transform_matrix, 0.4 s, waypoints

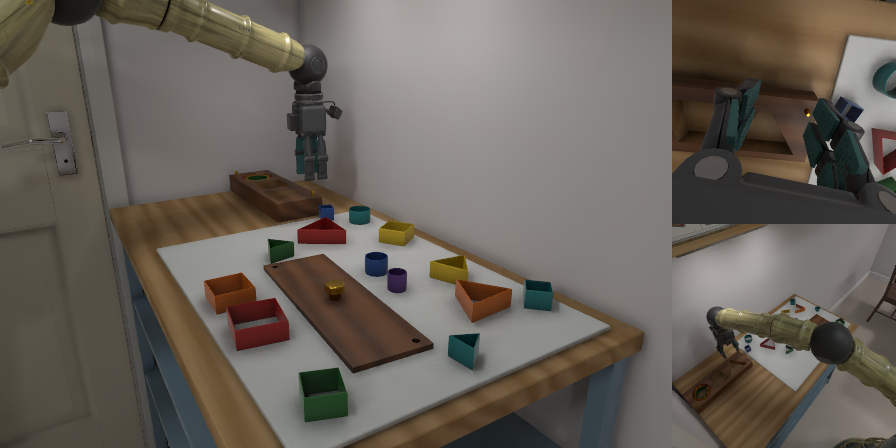R 929 -382 98, 0 0 -100, -66 -75 0, 59. Base. Camera -43 -1012 358, 82 48 -32, 50 -87 -2
matrix: 0.754 -0.657 0.004 0.929 -0.657 -0.754 0.002 -0.382 0.001 -0.004 -1.000 0.098; gripper: 0.059
base: 0.000 0.000 0.000

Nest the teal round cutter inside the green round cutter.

matrix: 0.754 -0.657 0.002 0.885 -0.657 -0.754 -0.003 -0.528 0.004 0.001 -1.000 0.080
